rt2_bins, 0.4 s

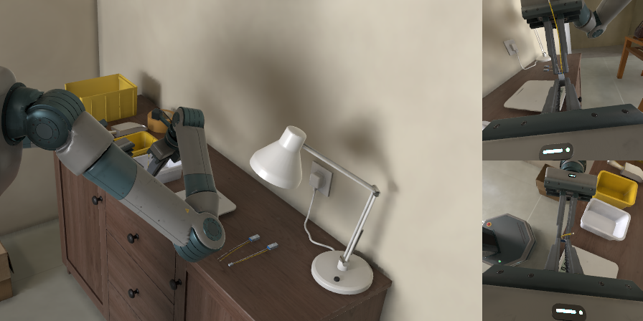R 455 -356 143, 26 45 -85, 87 -50 0, 12. L 467 -335 113, -49 -85 -22, -87 50 0, 12. Camera -1080 -758 1114, 86 8 -50, 14 -99 8

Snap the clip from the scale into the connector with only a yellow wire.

0 127 128 126 129 127 128 202 128 128 128 128 128 128 255
